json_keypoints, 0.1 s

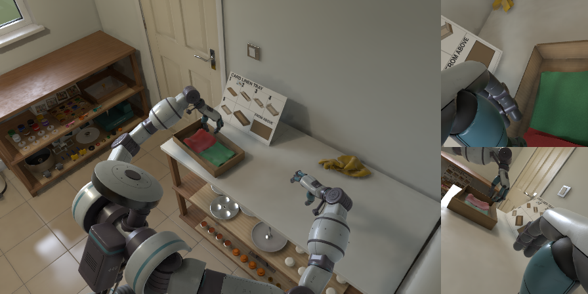R 814 -281 939, 13 42 -90, 26 86 44, 100, tips 21 -2 153, 30 118 154, 6 118 154. L 853 367 906, -6 7 -100, -64 77 9, 25, tips 21 -36 153, 30 -81 154, 6 -81 154. Base. Camera -128 -816 2293, 47 53 -71, 71 -70 -6
{"right": {"points": [798.6, -331.2, 1046.9, 798.8, -332.6, 912.8, 830.1, -229.6, 965.1], "thumb": [20.9, -1.9, 153.2], "index": [30.1, 118.2, 154.2], "middle": [6.2, 118.3, 154.3]}, "left": {"points": [859.9, 358.8, 1025.7, 838.5, 384.6, 908.4, 867.0, 350.2, 904.2], "thumb": [21.1, -35.5, 152.8], "index": [30.0, -80.6, 154.3], "middle": [6.0, -81.0, 154.5]}, "base": [0.0, 0.0, 0.000]}

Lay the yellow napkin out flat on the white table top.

{"right": {"points": [798.6, -331.1, 1046.9, 798.8, -332.5, 912.8, 830.0, -229.6, 965.1], "thumb": [21.2, -1.6, 153.1], "middle": [6.2, 117.8, 154.3]}, "left": {"points": [860.5, 358.8, 1038.1, 836.5, 388.0, 921.6, 867.5, 350.6, 916.1], "thumb": [21.2, -34.3, 152.8], "index": [30.0, -82.1, 154.3], "middle": [6.0, -83.1, 154.5]}, "base": [-0.1, 0.0, 0.000]}
